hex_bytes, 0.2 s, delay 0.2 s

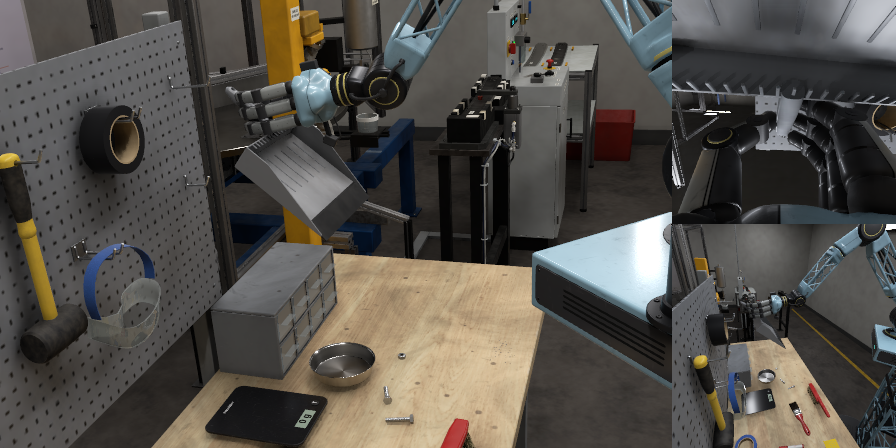R -187 344 1494, -93 19 31, -32 1 -95, 15, tips 0 -19 175, 30 15 177, 0 20 178, -30 17 177. Camera 1883, -3 37 93, 100 8 0

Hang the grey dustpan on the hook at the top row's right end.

71580784D7E28797E6FE8800800800800800800800800800800800800
